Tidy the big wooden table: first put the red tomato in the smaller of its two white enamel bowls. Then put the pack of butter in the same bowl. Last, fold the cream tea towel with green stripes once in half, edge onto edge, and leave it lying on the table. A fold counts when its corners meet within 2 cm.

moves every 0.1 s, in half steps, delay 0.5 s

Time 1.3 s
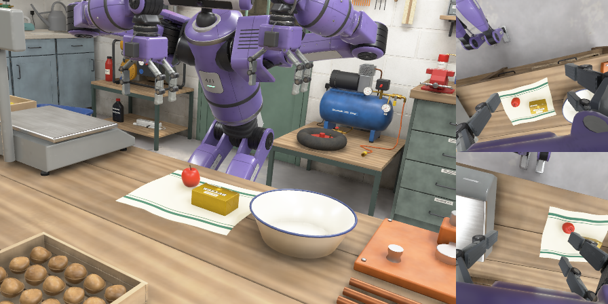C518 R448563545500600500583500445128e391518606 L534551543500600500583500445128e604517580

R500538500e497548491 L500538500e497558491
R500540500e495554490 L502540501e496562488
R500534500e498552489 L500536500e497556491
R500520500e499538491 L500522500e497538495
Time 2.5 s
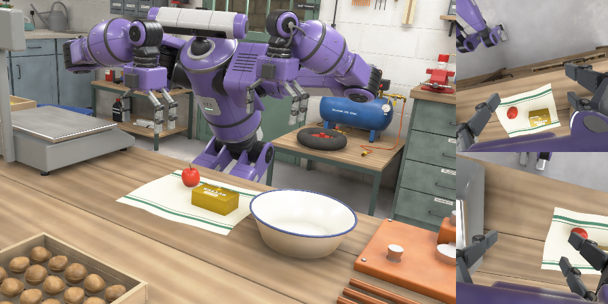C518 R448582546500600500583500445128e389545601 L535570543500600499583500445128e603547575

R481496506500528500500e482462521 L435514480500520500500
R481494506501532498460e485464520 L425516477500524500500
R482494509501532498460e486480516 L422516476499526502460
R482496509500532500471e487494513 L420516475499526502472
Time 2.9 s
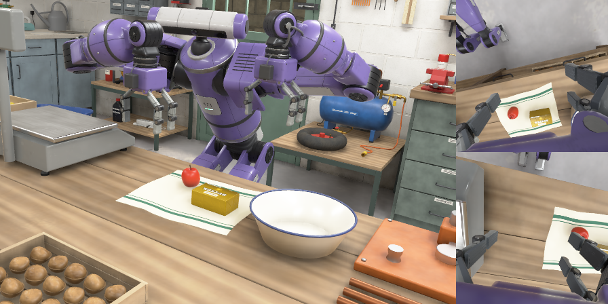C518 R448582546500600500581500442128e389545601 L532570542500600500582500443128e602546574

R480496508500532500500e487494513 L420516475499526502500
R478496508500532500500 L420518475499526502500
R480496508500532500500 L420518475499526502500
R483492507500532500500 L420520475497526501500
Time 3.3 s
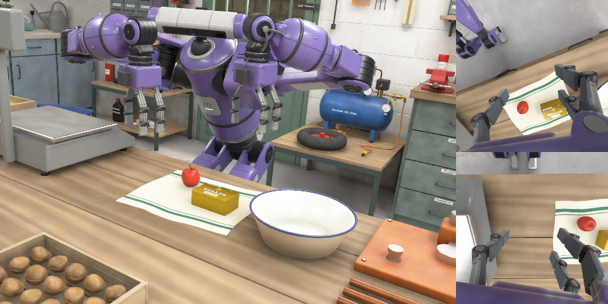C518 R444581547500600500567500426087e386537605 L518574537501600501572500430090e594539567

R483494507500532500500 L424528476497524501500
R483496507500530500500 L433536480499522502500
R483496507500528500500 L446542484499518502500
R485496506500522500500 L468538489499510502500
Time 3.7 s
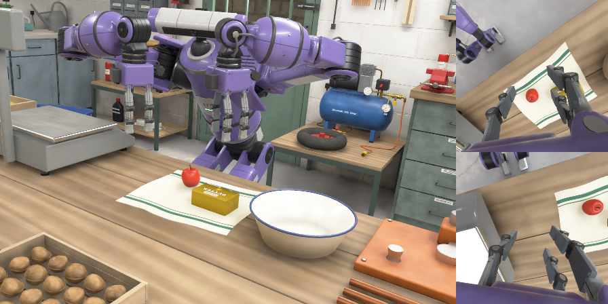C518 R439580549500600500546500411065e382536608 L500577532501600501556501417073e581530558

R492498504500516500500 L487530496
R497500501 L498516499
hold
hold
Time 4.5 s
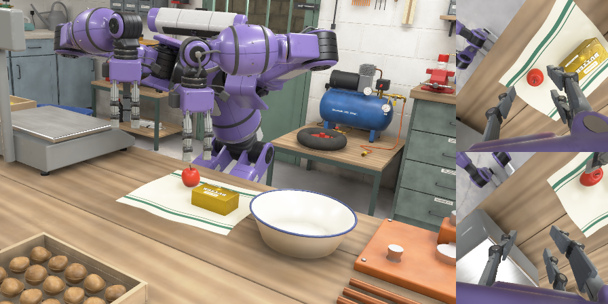C518 R434578551500600500514500401065e379534612 L482590526501600501538501407073e562523550

L498546493
L498552493499500502500
L499548496
L501540498
L500534500
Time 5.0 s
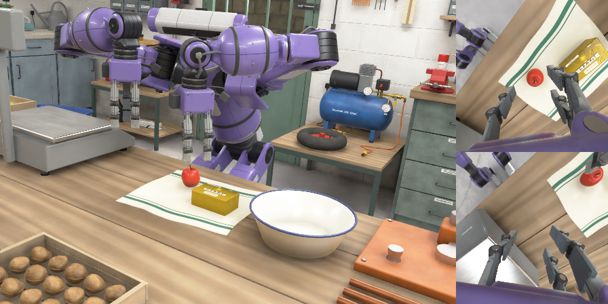C518 R434578551500600500514500401065e379534612 L482591526500600501538500408073e562524550

L500528500e496510494
L500516500e499510496
R500500500
hold
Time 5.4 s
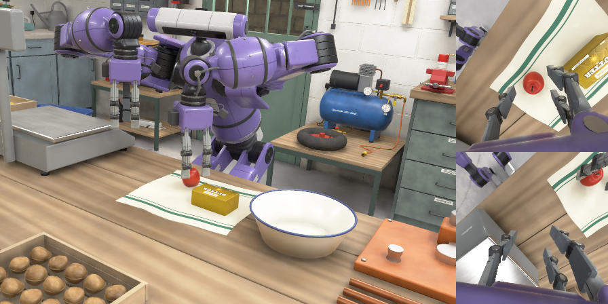C518 R434578551500600500514500401065e379534612 L481602524500600500537500407073e561525549

L498498499500500500464
hold
L500500500
hold
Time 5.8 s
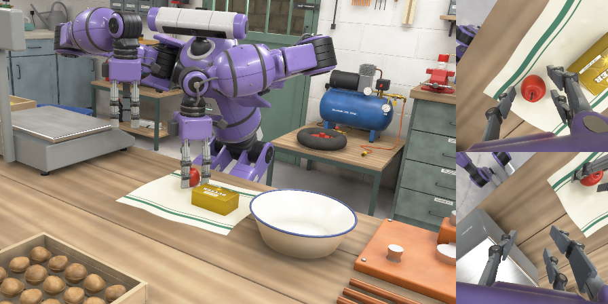C518 R434578551500600500514500401065e379534612 L481608524500600500537500407073e560527548

hold
hold
hold
L500500500500500500493
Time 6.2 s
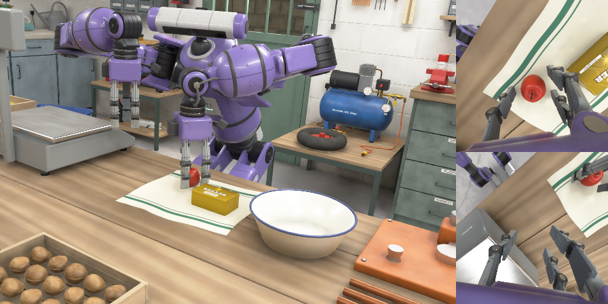C518 R434578551500600500514500401065e379534612 L481607524500600500537500407072e560527548

hold
hold
hold
hold
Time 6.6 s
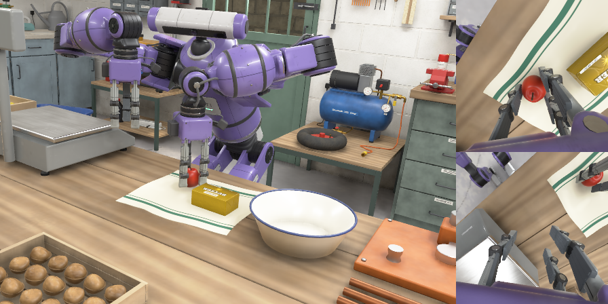C518 R434578551500600500514500401065e379534612 L481607524500600500537500407040e560527548

hold
L500500500500500500506
hold
hold
L500482500
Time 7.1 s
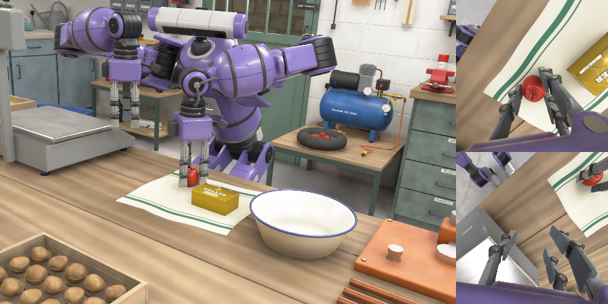C518 R434578551500600500514500401065e379534612 L481607524500600500537500407039e560527548

L500460500
L500432500
L501414496
L511408485498504499500
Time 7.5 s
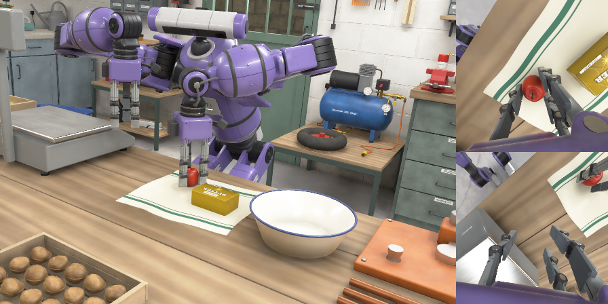C518 R434578551500600500514500401065e379534612 L481607524500600500537500407038e560527548

L525418470498508499500
L543444449496512499500
L556474432497516497500
L562492424495518496500
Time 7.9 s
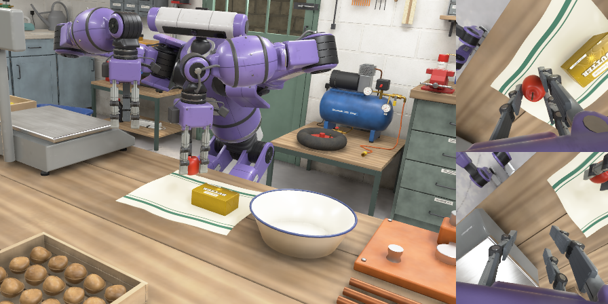C518 R434578551500600500514500401065e379534612 L481596524500600500538500407038e561525549

L562498422494518498500
L564500422494518498500
L564500422492518497500e513514500
L562500422492518497500e507512498
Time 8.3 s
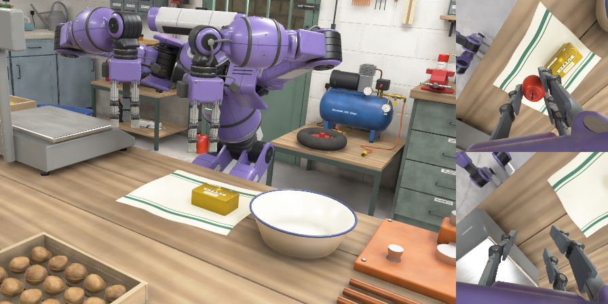C518 R434578551500600500514500401065e378534612 L489581516500600498530498405038e565523551

L563500420492516497500e503506499
L563500420492516497500e497508495
L564500422492518497500e495502496
L564502422494518498500e487500494
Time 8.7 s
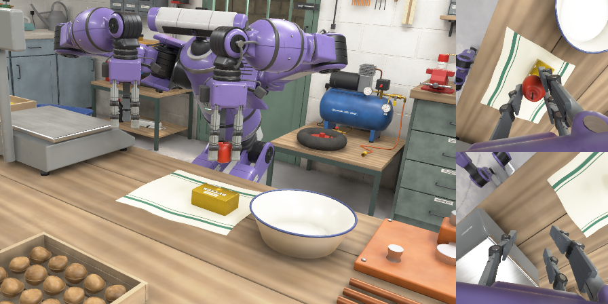C518 R434578551500600500514500401065e378534612 L503581499501600495517495402038e569525553

L560498421492518497500e480502489
L560502421493518496500
L562504422493518496500
L560512423492518497500
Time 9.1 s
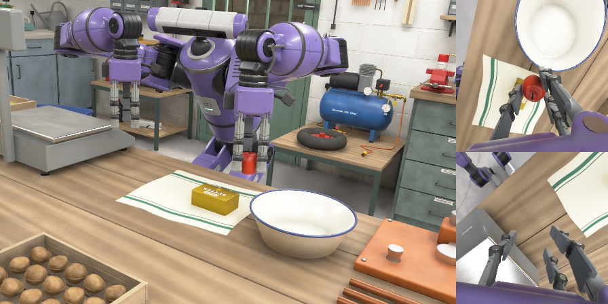C518 R434578551500600500514500401065e378534612 L517581481501600491503491400038e570527552

L553518431492516497500
L536526451494510498500
L518528472496504499500
L506518489496502499500
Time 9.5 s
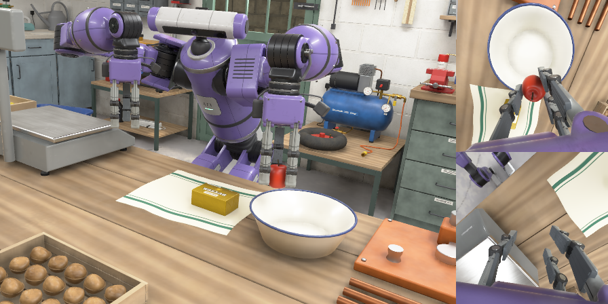C518 R434578551500600500514500401065e378534612 L531581464501599488489488401038e565528550

L501504498
hold
hold
hold
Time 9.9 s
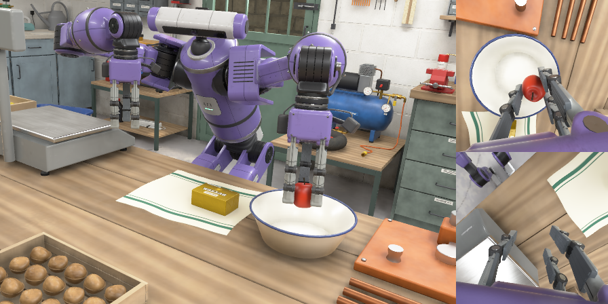C518 R434578551500600500514500401065e379534612 L542585452500599485479485403038e555531545

hold
L500514500
L500532500
L499548497
L497556497500500500500
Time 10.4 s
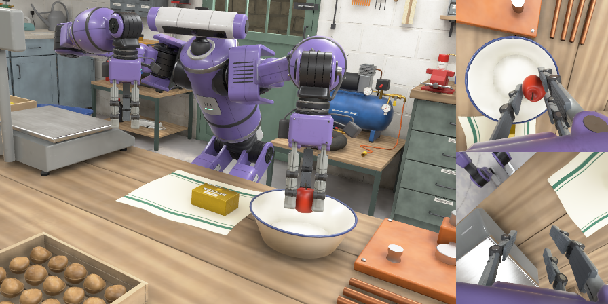C518 R434578551500600500514500401065e379534612 L542587451501599484479484404038e555532545

L499550497501500498500
L500538500
L500528500
L502526501
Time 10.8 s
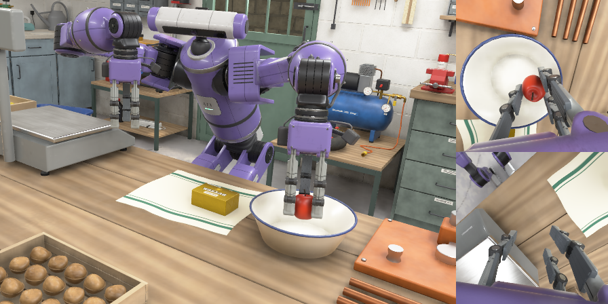C518 R434578551500600500514500401065e379534612 L542591451501599484479484404038e555533545

L500522500
L500520500500500500510
L500512500
hold
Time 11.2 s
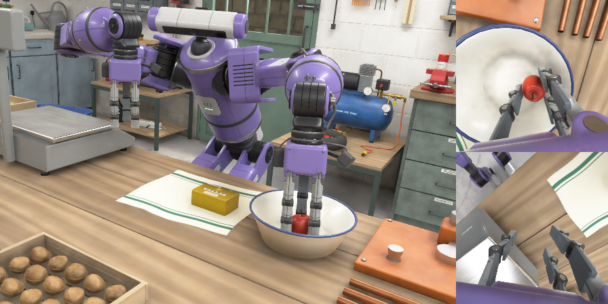C518 R434578551500600500514500401065e379534612 L542602451502599484479485403038e555536544

hold
hold
hold
hold
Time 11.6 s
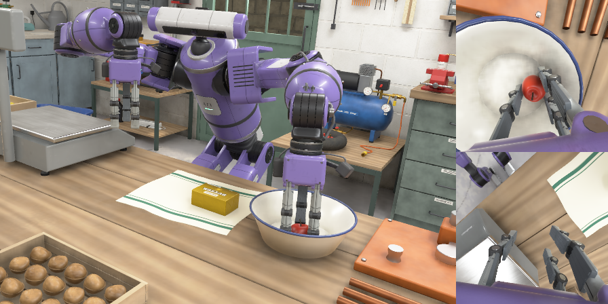C518 R434578551500600500514500401065e379534612 L542607451502599484479485404038e555537543

hold
L500480500
L500458500
L500432500
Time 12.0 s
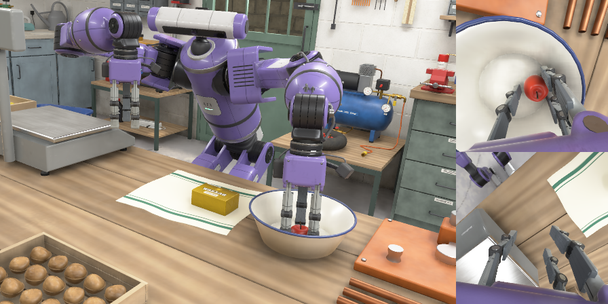C518 R434578551500600500514500401065e379534612 L542607451502599484479485404049e555538543

L497414503502500501539
L484410516502504501500
L468420532504508499500
L451448553507512498500
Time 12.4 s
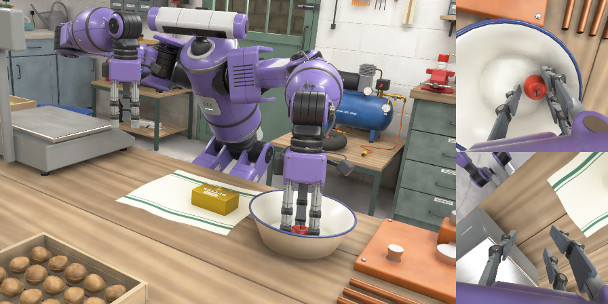C518 R434578551500600500514500401065e379534612 L542604451502599484479485404049e555537544

L435478567507516498500
L431494574509516499500e535496514
L430500576511516499500
L428502575510518501500
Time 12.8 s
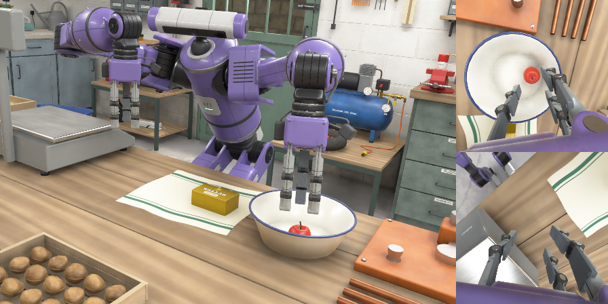C518 R434578551500600500514500401065e379534612 L539586453501599485477485404055e555531545

L428500575510518501500
L428504575509518499500
L428510575509518499500
L434520571510516501500
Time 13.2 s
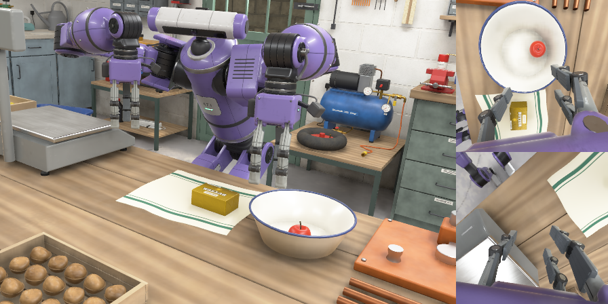C518 R434578551500600500514500401065e379534612 L525580468501599490466490406088e562527549

L441530562510514501500
L461536542506510500500
L480536521
L496524507
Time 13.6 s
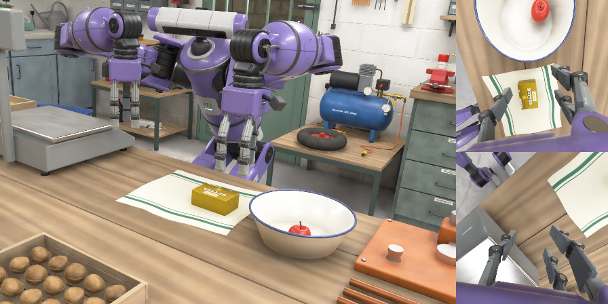C518 R434578551500600500514500401065e379534612 L510581484500600495453496412088e565526550

L499508502
hold
hold
L500516500502502501500
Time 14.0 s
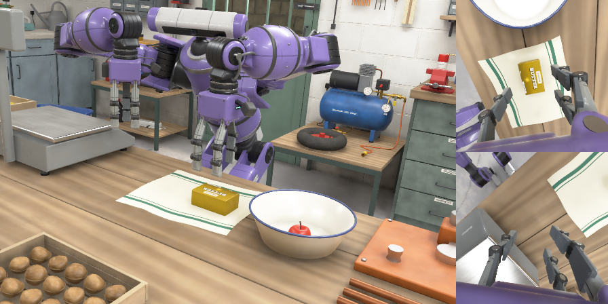C518 R434578551500600500514500401065e379534612 L499587495501600499446500416088e563526550

L499534497
L499550497
L498558499
L498552499e498518493
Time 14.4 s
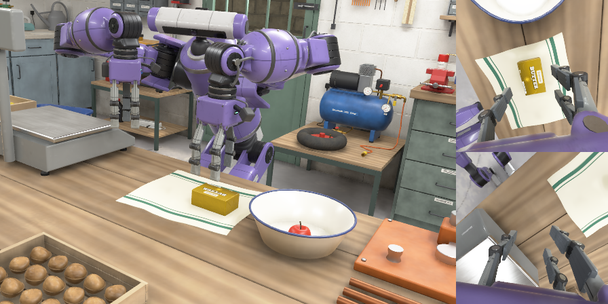C518 R434578551500600500514500401065e378534612 L499589495500600500446500416088e563526549

L500542500
L501534498
L500528500
L500516500
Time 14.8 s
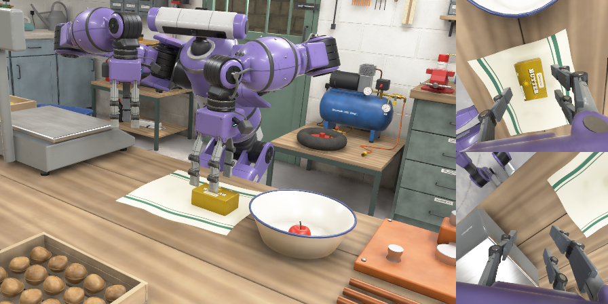C518 R434578551500600500514500401065e379534612 L498597495500600501445501417088e563527549

hold
L500500500
L500500500500500500464
hold
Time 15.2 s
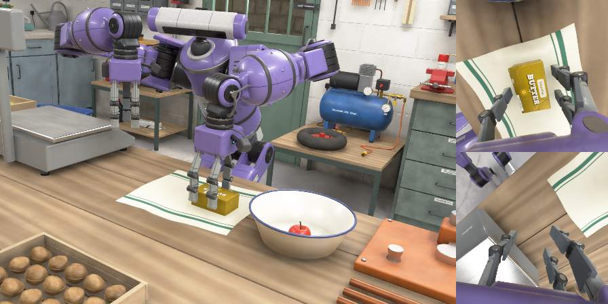C518 R434578551500600500514500401065e378534612 L498607495500600501445501417088e562530548

hold
hold
hold
hold
hold
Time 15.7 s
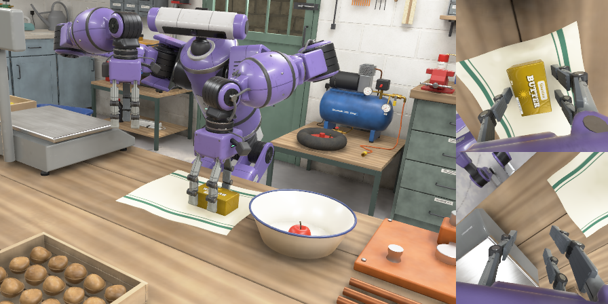C518 R434578551500600500514500401065e378534612 L498608495500600501445501417088e562530547

hold
hold
hold
L500480500
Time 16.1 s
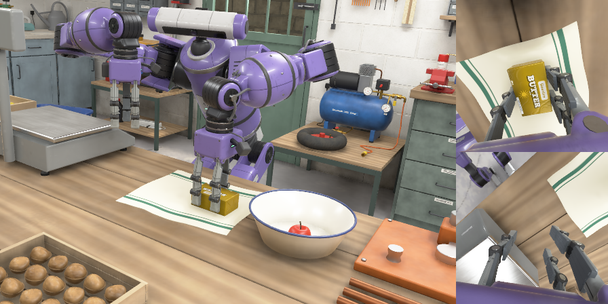C518 R434578551500600500514500401065e378534612 L498608495500600501445501417061e562530547

L500454500
L500424500
L504404499
L521404488500496500500
L541418472500490500500
L565448457500484500500
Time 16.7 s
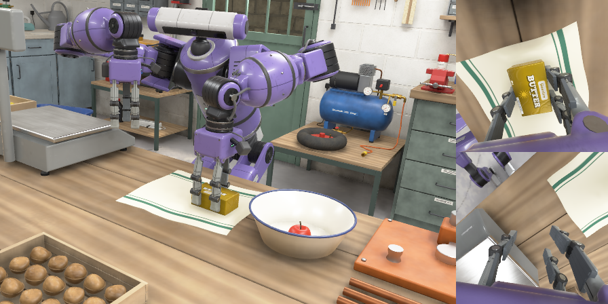C518 R434578551500600500514500401065e378534612 L498607495500600501445501417061e562530548

L580478445500482500500
L588496439501480498500
L588498439499480497500
L587500441496480499500
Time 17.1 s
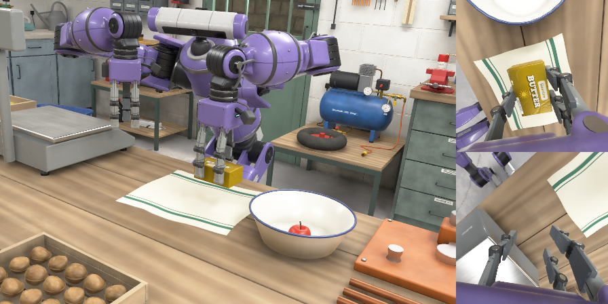C518 R434578551500600500514500401065e379534612 L500588494499600500446500416061e564526550

L587504441498480499500
L586510440499480497500
L575516445497482497500
L553524461496486499500
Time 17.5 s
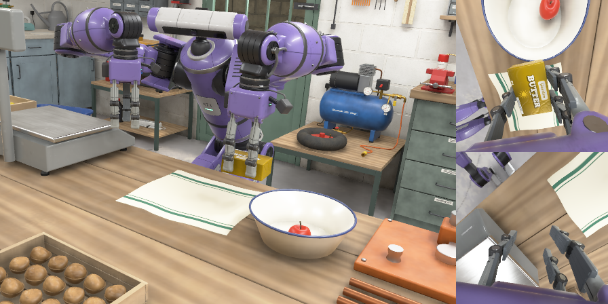C518 R434578551500600500514500401065e378534612 L517581482499600501458501409061e566526551

L530528479498492499500
L511518491
hold
hold
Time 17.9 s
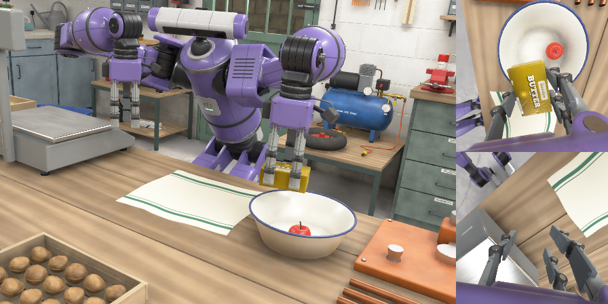C518 R434578551500600500514500401065e378534612 L537582470499600501472501404061e563528549

hold
L500514500
L498530499
L499546497e506520496
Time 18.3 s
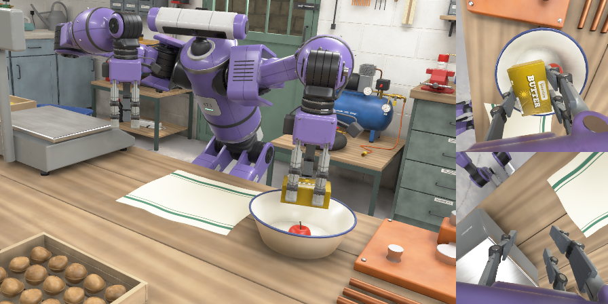C518 R434578551500600500514500401065e378534612 L545587464499600500479500402061e560530547

L499554497
L499550497
L498536499
L497526501
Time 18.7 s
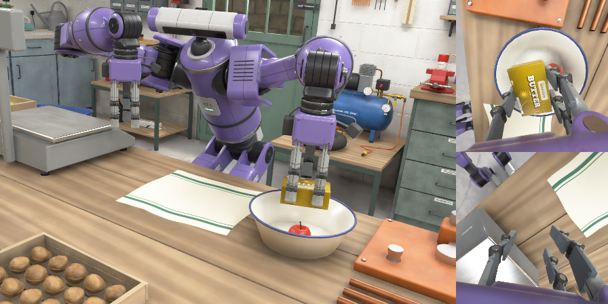C518 R434578551500600500514500401065e379534612 L545588464500600500479500402061e560530547

L499524502
L500522500
L500520500500500500510
L500512500501500498507
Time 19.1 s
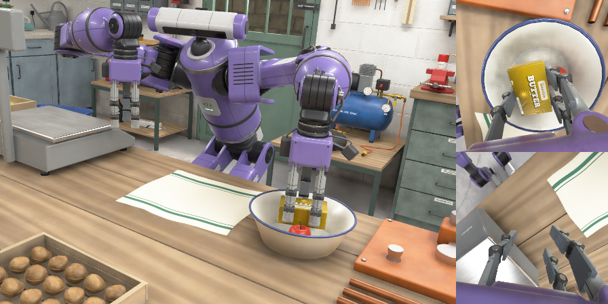C518 R434578551500600500514500401065e378534612 L545600463500600500479500402061e561534546

hold
L500500500
hold
hold
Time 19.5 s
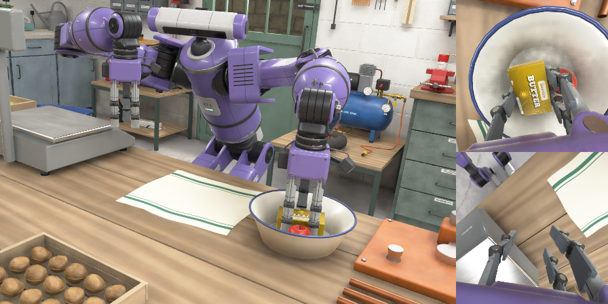C518 R434578551500600500514500401065e378534612 L544606463500600500479500402061e561536546

hold
hold
R506502489500506500500 L500480500
R513506475500512500500 L500456500
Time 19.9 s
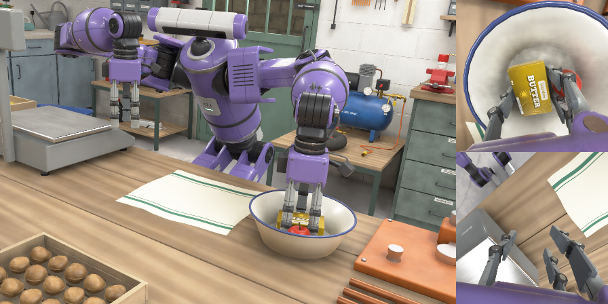C518 R434578551500600500514500401065e378534612 L544607463500600500479500402068e561536545

R520510458502520501500 L500430500
R524514447500526500500 L495412503500502500497
R527516439500530500500 L476410509500506500500
R528516436500532500500 L452420518500510500500
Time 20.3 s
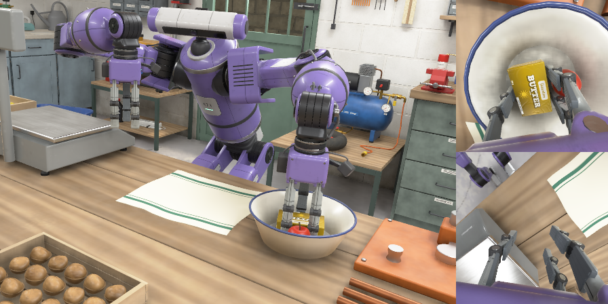C518 R434578551500600500513500401065e379534612 L544607464501600500479500402068e561536546

R531518434498530499500 L425450523500514500500
R531518434498530499500 L408480530502518501500
R532522429497532501500 L400498534503520499500
R534530425497530501500 L403508533502518501500
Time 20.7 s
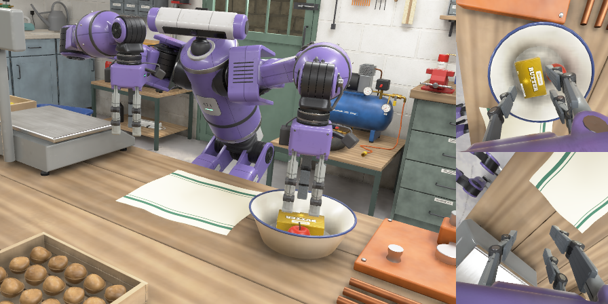C518 R439581541500600501497501400065e385535606 L543590464500600499478500402068e561532547

R534538425497526501500 L405522531502518501500
R532544424497522501500 L413540528500516500500
R530548430498516499500 L434564522499512502500e487516489
R527550437497510501500 L457578515501508503500e496524492
